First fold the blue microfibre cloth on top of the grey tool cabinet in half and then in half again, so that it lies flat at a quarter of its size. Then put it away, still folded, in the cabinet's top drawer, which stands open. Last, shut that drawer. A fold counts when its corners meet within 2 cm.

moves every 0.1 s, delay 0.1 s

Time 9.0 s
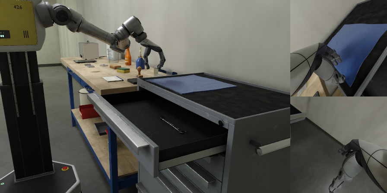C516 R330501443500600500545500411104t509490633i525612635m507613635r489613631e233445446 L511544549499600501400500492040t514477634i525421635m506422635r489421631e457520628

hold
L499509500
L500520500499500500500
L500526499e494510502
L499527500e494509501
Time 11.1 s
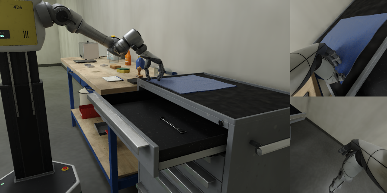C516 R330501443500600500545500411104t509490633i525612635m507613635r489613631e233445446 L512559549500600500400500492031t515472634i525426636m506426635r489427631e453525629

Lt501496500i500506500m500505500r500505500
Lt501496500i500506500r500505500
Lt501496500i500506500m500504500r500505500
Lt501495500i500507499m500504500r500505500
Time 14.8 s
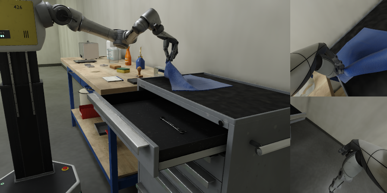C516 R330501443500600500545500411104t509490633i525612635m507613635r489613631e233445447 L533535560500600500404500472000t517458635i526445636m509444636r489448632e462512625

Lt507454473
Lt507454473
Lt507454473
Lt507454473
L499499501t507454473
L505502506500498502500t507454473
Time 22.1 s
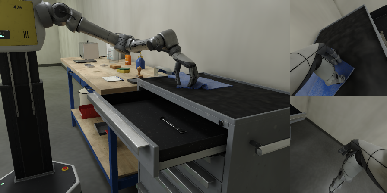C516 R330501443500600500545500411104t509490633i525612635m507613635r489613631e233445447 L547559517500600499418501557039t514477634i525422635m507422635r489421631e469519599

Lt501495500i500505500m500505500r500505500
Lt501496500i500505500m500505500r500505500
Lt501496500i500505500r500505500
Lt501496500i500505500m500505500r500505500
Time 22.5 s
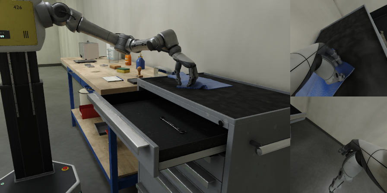C516 R330501443500600500545500411104t509490633i525612635m507613635r489613631e233445447 L547559517500600499418501557029t515472634i525427635m507428635r489428631e469519599

Lt501496500i500505500m500505500r500505500
Lt501496500i500505500r500505500
Lt501496500i500505500m500505500r500506500
Lt501495500i500505500m500505500r500506500
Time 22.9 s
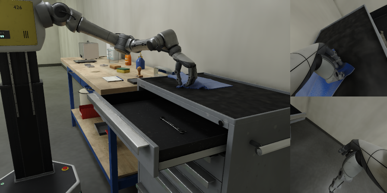C516 R330501443500600500545500411104t509490633i525612635m507613635r489613631e233445447 L547559517500600499418501557019t515469634i525433635m507433635r489434632e469519599

Lt501495500i500505500r500506500
Lt501495500i500505500m500505500r500506500
Lt501495500i500505500m500505500r500506500
L499501501t501495500i500505500r500506500
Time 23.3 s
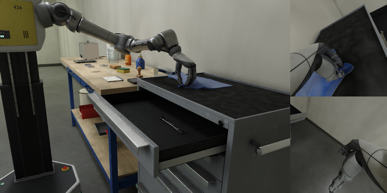C516 R330501443500600500545500411104t509490633i525612635m507613635r489613631e233445447 L547559517500600499418501557008t516463634i525440636m507439635r489442632e469519599

Lt501495500i500506500m500505500r500506500
L498502501t501494500i500506499m500505500
Li500506499m500506500
Lt501497499m500507499
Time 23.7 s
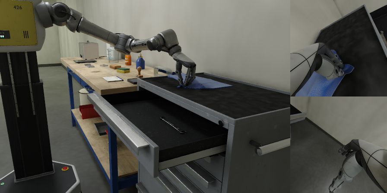C516 R330501443500600500545500411104t509490633i525612635m507613635r489613631e233445447 L547559517500600500418501557002t516462636i525444636m507443636r489448632e469519599

L499502501t502480493i497511496m499507497
Lt505462483i494520491m499511493
Lt507450473i492526486m498514491
Lt507451473
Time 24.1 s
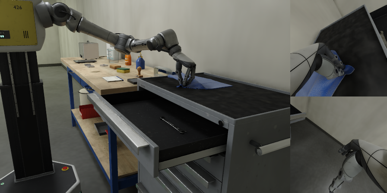C516 R330501443500600500545500411104t509490633i525612635m507613635r489613631e233445447 L547559517500600500418500557000t516462635i525447635m507445636r489449632e469519599

Lt507452473
Lt507452473
Lt507452473
Lt507452473
Lt507452473
Lt507452473
Lt507452473
Lt507452473
Lt507452473
L500498501t507452473
L503490501t507452473
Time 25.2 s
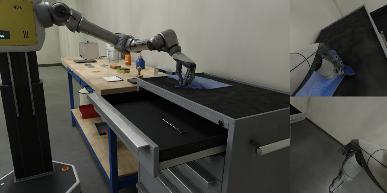C516 R330501443500600500545500411104t509490633i525612635m507613635r489613631e233445447 L547559517500600500418500557000t517461635i526447635m509445636r489449632e469519599

L507480501500499500500t507452473
L514470501500497499500t507452473
L520465502499494498500t507452473
L526467502498489497500t507452473
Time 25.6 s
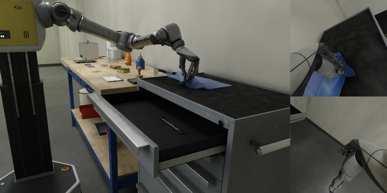C516 R330501443500600500545500411104t509490633i525612635m507613635r489613631e233445447 L552551517501600500416501554000t517461635i526447635m509445636r489449632e471515597

L531473501498484496500t507452473
L534483501498482494500t507452473
L535494502498482493500t507452473
L535506502498482491500t507452473
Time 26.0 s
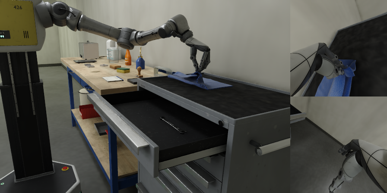C516 R330501443500600500545500411104t509490633i525612635m507613635r489613631e233445447 L566541518507600497406507534000t517461635i526447635m509445636r489449632e474510588

L534513501498483490500t507452473
L530518501499487492500t507452473
L526518501499492494500t507452473
L521516501499496496500t507452473
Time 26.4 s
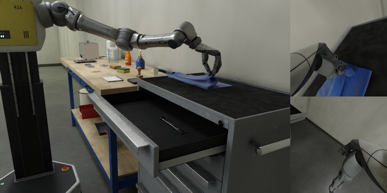C516 R330501443500600500545500411104t509490633i525612635m507613635r489613631e233445447 L583549519517598498402518512000t517460635i526447635m509444636r489449632e473510571

L515514501t507452473
L507507501t507452473
Lt507452473
Lt507452473
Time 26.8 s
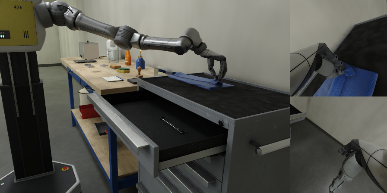C516 R330501443500600500545500411104t509490633i525612635m507613635r489613631e233445447 L587553519519598497402519511000t517460635i526447635m509444636r489449632e473508563

Lt507452473
Lt507452473
Lt507452473
Lt507452473
Lt507452473
L498498501t507452473
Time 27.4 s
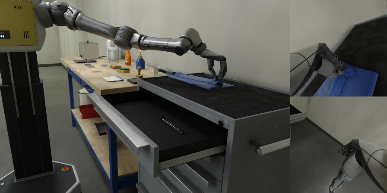C516 R330501443500600500545500411104t509490633i525612635m507613635r489613631e233445447 L587553519519598498403520511000t517460635i526447635m509444636r489449632e473508563

Lt507452473
Lt507452473
Lt507452473
Lt507452473
Lt507452473
Lt507452473
Lt507452473
Lt507452473
Lt507452473
Lt507452473
Lt507452473
Lt507452473
Lt507452473
Lt507452473
Lt507452473
Lt507452473
Lt507452473
Lt507452473
Lt507452473
Lt507452473
Lt507452473
Lt507452473
Lt507452473
Lt507452473
Lt507452473
Lt507452473
Lt507452473
Lt507452473
Lt507452473
Lt507452473
Lt507452473
Lt507452473
Lt507452473
Lt507452473
Lt507452473
Lt507452473
Lt507452473
Lt507452473
Lt507452473
Lt507452473
Lt507452473
Lt507452473
Lt507452473
Lt507452473
Lt507452473
Lt507452473
Lt507452473
Lt507452473
Lt507452473
Lt507452473
Lt507452473
Lt507452473
Lt507452473
Lt507452473
Lt507452473
Lt507452473
Lt507452473
Lt507452473
Lt507452473
Lt507452473
Lt507452473
Lt507452473
Lt507452473
Lt507452473
Lt507452473
Lt507452473
Lt507452473
Lt507452473
Lt507452473
Lt507452473
Lt507452473
Lt507452473
Lt507452473
Lt507452473
Lt507452473
Lt507452473
Lt507452473
Lt507452473
Lt507452473
Lt507452473
Lt507452473
Lt507452473
Lt507452473
Lt507452473
Lt507452473
Lt507452473
Lt507452473
Lt507452473
Lt507452473
Lt507452473
Lt507452473
Lt507452473
Lt507452473
Lt507452473
Lt507452473
Lt507452473
Lt507452473
Lt507452473
Lt507452473
Lt507452473
Lt507452473
Lt507452473
Lt507452473
Lt507452473
Lt507452473
Lt507452473
Lt507452473
Lt507452473
Lt507452473
Lt507452473
Lt507451473
Lt507452473
Lt507451473
Lt507451473
Lt507451473
Lt507451473
Lt507451473
Lt507451473m496515492
Lt507451473
Lt507451473
Lt507452473
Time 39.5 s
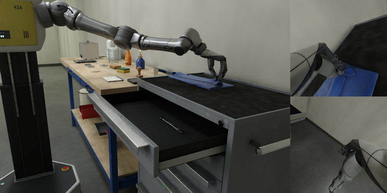C516 R330501443500600500545500411104t509490633i525612635m507613635r489613631e233445447 L587553519519598498403520511000t517460635i526447635m507445635r489449632e473508563

Lt507452473
Lt507452473
Lt507452473
Lt507452473
Lt507452473
Lt507452473
Lt507452473
Lt507452473
Lt507452473
Lt507452473
Lt507452473
Lt507452473
Lt507452473
Lt507452473
Lt507452473
Lt507452473
Lt507452473
Lt507452473
Lt507452473
Lt507452473
Lt507452473
Lt507452473
Lt507452473
Lt507452473
Lt507452473
Lt507452473
Lt507452473
Lt507452473
Lt507452473
Lt507452473
Lt507452473
Lt507452473
Lt507452473
Lt507452473
Lt507452473
Lt507452473
Lt507452473
Lt507452473
Lt507452473
Lt507452473
Lt507452473
Lt507452473
L500498499t507452473
L502498497t507452473
L502498497t506456477i493523488m499511494r500498500
Lt503475489i497508495m499501497r500492500
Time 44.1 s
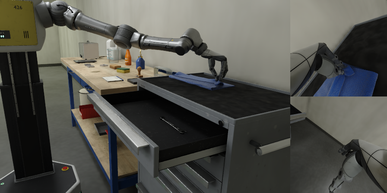C516 R330501443500600500545500411104t509490633i525612635m507613635r489613631e233445447 L589553519519598497402519511000t517460635i526447636m507446635r489449632e473506559

L497498500t500498497i500490500m499490499r500487500
Lt499507499i500485501m499486500r500485500
Lt498510500i499486500m499487501r500489500
Lt498511501i499490499m500491501
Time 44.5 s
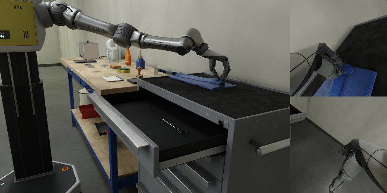C516 R330501443500600500545500411104t509490633i525612635m507613635r489613631e233445447 L589553518519598498402520511005t517459633i526438636m507438634r489437632e473505557

Lt499504500i499498499m500498500
Li500501500m500501500r500499500
L493497499500501498500t500502500i500499500m500499500r500496500
L486494498499504494500t499506500i500495500m500494500r500493500
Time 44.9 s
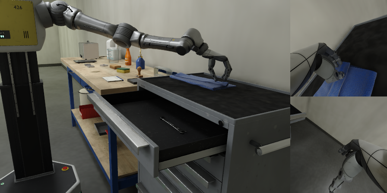C516 R330501443500600500545500411104t509490633i525612635m507613635r489613631e233445447 L589553518519598498403520511022t515468634i525430635m507430635r489431632e473505557

L480491496498506489500t499509500i500491500m500491500r500490500
L478489491497508486500
L480493487496509485500
L484500488496508485500
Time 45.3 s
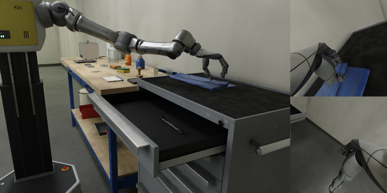C516 R330500443500600500545500411104t509490633i525612635m507613635r489613631e233445447 L583550515533594494407533518037t514476634i525423635m506422635r489422632e471517575

L494509495496506487500
L510514506497503490500
L523513514498501493500
L530505518498500495500
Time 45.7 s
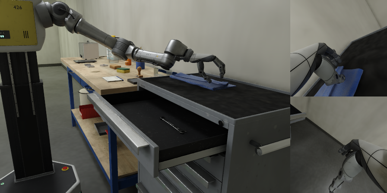C516 R330501443500600500545500411104t509490633i525612635m507613635r489613631e233445447 L582552513549586487417551523040t514477634i525421635m506421635r489420632e467525580

L528499518498500496500
L519496514499500496500
L513495510499500496500
L512493510499499496500
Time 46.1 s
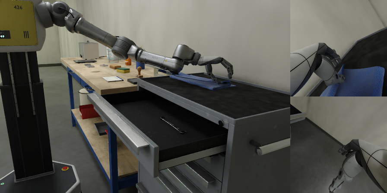C516 R330501443500600500545500411104t509490633i525612635m507613635r489613631e233445447 L595554520555582485421557523040t514477634i525421635m506421635r489420632e469521571

L515486514499498494500
L510492509499499496500
L501494502499501499500
L495492499e503501517
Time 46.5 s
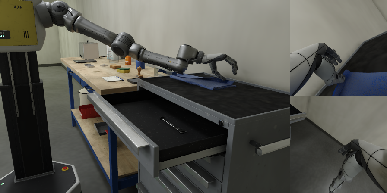C516 R330501443500600500545500411104t509490633i525612635m507613635r489613631e233445447 L601551524559579485424561521040t514477634i525421635m506421635r489420632e470516562

L494489501
L493489501
L493484499
L492483497
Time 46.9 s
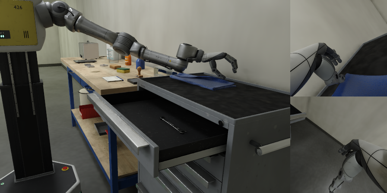C516 R330500443500600500545500411104t509490633i525612635m507613635r489613631e233445447 L600548523559579484424561521040t514477634i525421635m506421635r489420632e471517571

L494488498
hold
hold
hold
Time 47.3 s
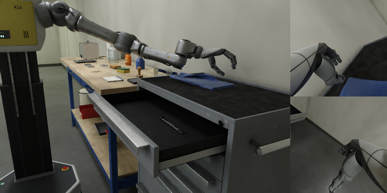C516 R330501443500600500545500411104t509490633i525612635m507613635r489613631e233445447 L598544522559579484424561521040t514477634i525421635m506421635r489420632e472516577

hold
hold
L497497501
hold
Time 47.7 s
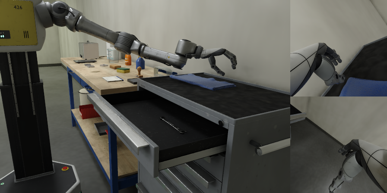C516 R330501443500600500545500411104t509490633i525612635m507613635r489613631e233445447 L598544522559579484424561521040t514477634i525421635m506421635r489420632e472516577

L498497501
hold
hold
L487494511501503501500
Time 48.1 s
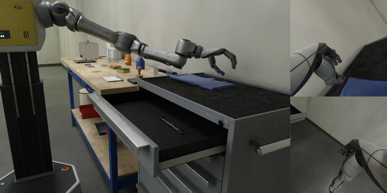C516 R330501443500600500545500411104t509490633i525612635m507613635r489613631e233445447 L598543522559579484424561521040t514477634i525421635m506421635r489420632e472516577

L475491521503506504500
L464491531504508506500
L458491535505509507500
L455491537506511508500e497450571
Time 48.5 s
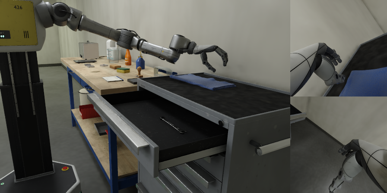C516 R330501443500600500545500411104t509490633i525612635m507613635r489613631e233445447 L587541531554583483423556530040t514477634i525421635m506421635r489420632e472512599

L456491538507512509500
L460495541509516512500
L465499544511519515500
L471501542512520516500
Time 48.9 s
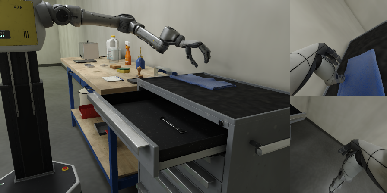C516 R330501443500600500545500411104t509490633i525612635m507613635r489613631e233445447 L569539548539591483425541551040t514477634i525421635m506421635r489420632e468488626

L477502538511519515500
L481501537510518514500
L482499540510517513500
L480501541511516513500
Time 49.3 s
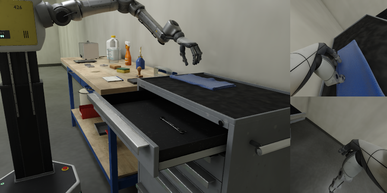C516 R330501443500600500545500411104t509490633i525612635m507613635r489613631e233445447 L560540562516598490437518575040t514477634i525421635m506421635r489420632e468457623

L482503535509514512500
L485502526507510509500
L491500514504505505500
hold
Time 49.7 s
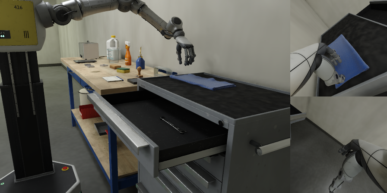C516 R331500443500600500545500411104t509490633i525612635m507613635r489613631e233445446 L553542575501600500450501586040t514477634i525421635m506421635r489420632e467456622

hold
L497499501
hold
hold
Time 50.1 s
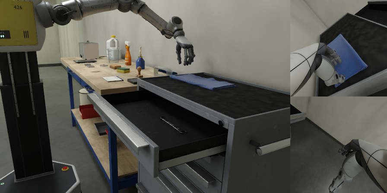C516 R330501443500600500545500411104t509490633i525612635m507613635r489613631e233445447 L553542575500600500450500587040t514477634i525421635m506421635r489420632e468456622

L498498501
hold
L500504497
L502511493
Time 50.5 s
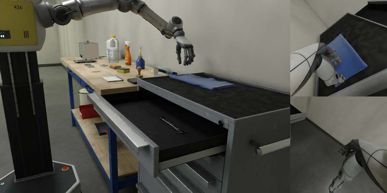C516 R330501443500600500545500411104t509490633i525612635m507613635r489613631e233445447 L553542575500600500450500587040t514477634i525421635m506421635r489420632e468456622

L504518490
L505522488
L503523490499500500500
L501520494
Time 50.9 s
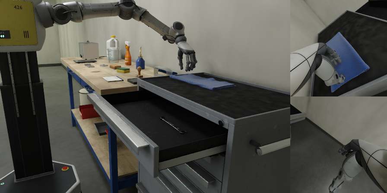C516 R330501443500600500545500411104t509490633i525612635m507613635r489613631e233445447 L556551571500600500450500587040t514477634i525421635m506421635r489420632e470467622

L499517498
L498514500
L498509501
hold
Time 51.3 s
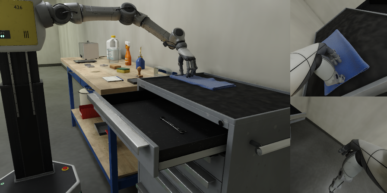C516 R330501443500600500545500411104t509490633i525612635m507613635r489613631e233445447 L556558569500600499450500587040t514477634i525421635m506421635r489420632e471475621

hold
hold
L499500501
L499501501
hold
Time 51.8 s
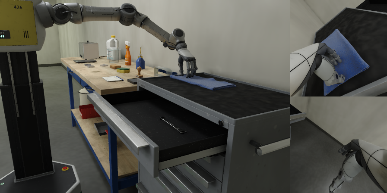C516 R330501443500600500545500411104t509490633i525612635m507613635r489613631e233445447 L556559569500600499450501587039t514477634i525421635m506422635r489420632e471475620

L498501501t500499500i500501500r500502500
Lt501495500i500504500m500504500r500505500
Li500505500r500506500
Li500505500m500504500r500506500
L498501501t501496500i500505500m500504500r500506500
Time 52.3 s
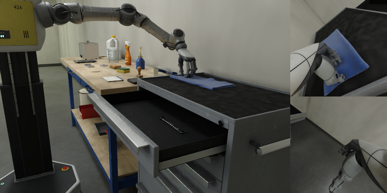C516 R330501443500600500545500411104t509490633i525612635m507613635r489613631e233445446 L556559569500600499450501587034t515474634i525424635m506424635r489425632e471476620

L498502501i500505500m500504500r500506500
Lt501497500i500505500m500504500r500506500
L498501501t501496501i500506500m500504501r500506500
Li500506500m500504501r500506500
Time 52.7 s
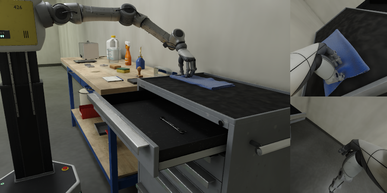C516 R330501443500600500545500411104t509490633i525612635m507613635r489613631e233445446 L556559569500600499450501587027t515471634i525429636m506428635r489432632e471476620

Lt501496500i500506500m500504500r500506500
L498502501t501493500i500506500m500505500r500506500
Lt501493500i500507500m500505500r500506499
Li500507499m500505500r500506499
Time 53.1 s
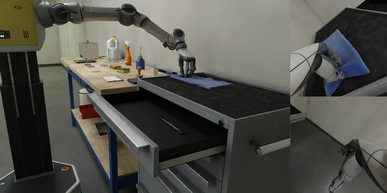C516 R330501443500600500545500411104t509490633i525612635m507613635r489613631e233445446 L556559569500600499450501586016t516467635i525436636m506434635r489440632e471476620

Lt501492499i500508499m500505500r500506500
L498501501t501496499i500508499m500506500r500505500
Lm500506500r500505500
L498502501i499508499m500507499
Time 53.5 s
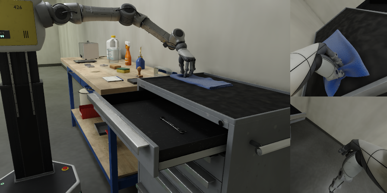C516 R330501443500600500545500411104t509490633i525612635m507613635r489613631e233445446 L556559569500600499450501586010t516465636i526441636m507438636r489445632e471476620

Li499502499m500508499
Lt502482495i497509496m499506497
Lt504465486i495517492m499511494
Lt507451475i494525487m499514492
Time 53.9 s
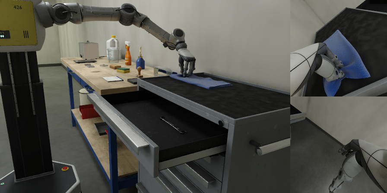C516 R330501443500600500545500411104t509490633i525612635m507613635r489613631e233445446 L556559569500600499450501586006t516466635i525446636m507442637r489449631e471476620

Lt507451474
Lt507452475i491521489
Lt507452475i492525487m497514493
Lt507452474i492526486
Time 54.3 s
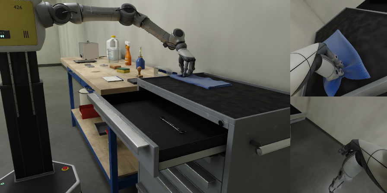C516 R330501443500600500545500411104t509490633i525612635m507613635r489613631e233445446 L556559569500600499450501586002t516463635i526446636m509443636r489449632e471476620

L499498501t507452474m496515492
L496491505502500501500t507452474
L493482510504500502500t507452474
L490470515506500503500t507452474
